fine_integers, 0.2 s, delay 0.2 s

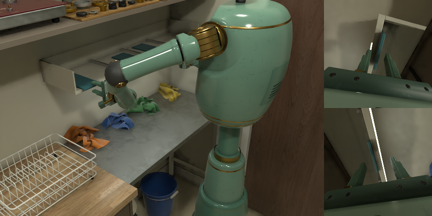R 559 -312 1272, 100 0 -3, -3 0 -100, 60. L 574 277 1283, 100 0 0, 0 0 100, 33. Base. Camera -524 1175 1919, 54 -69 -48, -79 -61 -1
55907,-31191,127240,-12351,12320,-11926,6041,57382,27723,128309,12119,12095,12105,3350,0,0,0

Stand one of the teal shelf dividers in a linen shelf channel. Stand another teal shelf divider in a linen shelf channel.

61671,-31114,126726,-12448,12441,-11835,6041,58996,27717,128367,12122,12104,12093,2650,-3,-7,-7
